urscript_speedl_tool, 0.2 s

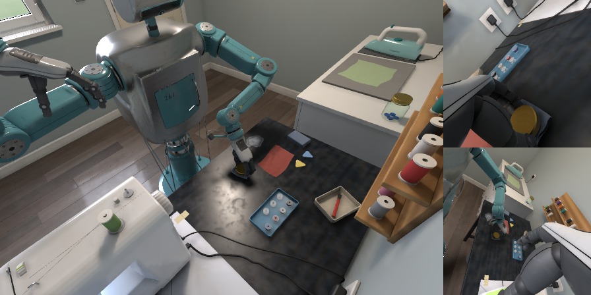R -356 241 397, 0 100 0, 96 0 27, 96, tips 15 -12 123, 21 106 124, 4 106 125. L 29 672 534, 0 100 0, -57 0 82, 46, tips 14 -13 124, 22 -75 125, 4 -74 125. Camera 693, -6 71 70, 100 9 0

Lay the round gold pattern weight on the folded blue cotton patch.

speedl(in_tool([0.000, 0.000, 0.000, 0.00, 0.00, 0.00]), a=5) # right
rq_move(0) # right
set_thumb([0.000, 0.000, 0.000]) # right
set_index([0.000, 0.000, 0.000]) # right
set_middle([0.000, 0.000, 0.000]) # right
speedl(in_tool([0.012, -0.004, 0.005, -0.01, 0.00, -0.24]), a=5) # left
rq_move(172) # left
set_thumb([0.000, 0.000, 0.000]) # left
set_index([0.000, 0.000, 0.000]) # left
set_middle([0.000, 0.000, 0.000]) # left
